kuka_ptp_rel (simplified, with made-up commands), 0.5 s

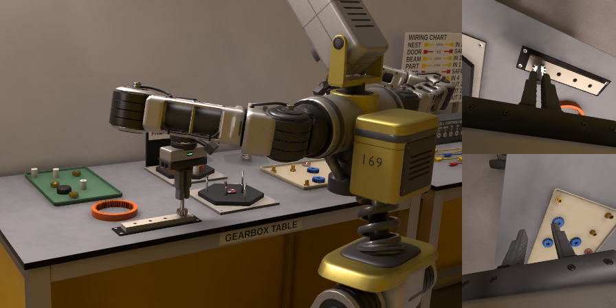R joints 97 85 -80 125 -80 104 -65, 318 -351 1022, 0 0 -100, 97 26 0, 40. L joints 98 40 -104 109 93 -81 62, 412 146 922, 0 1 -100, 11 99 1, 9. Torso joints 397. Base. Camera -666 1165 1409, 65 -72 -25, -73 -68 4

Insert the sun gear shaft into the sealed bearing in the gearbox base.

L: PTP_REL {A1 3.20, A2 0.19, A3 2.88, A4 -0.03, A5 3.89, A6 -3.95, A7 -0.37}
L: GRIP(0.0)
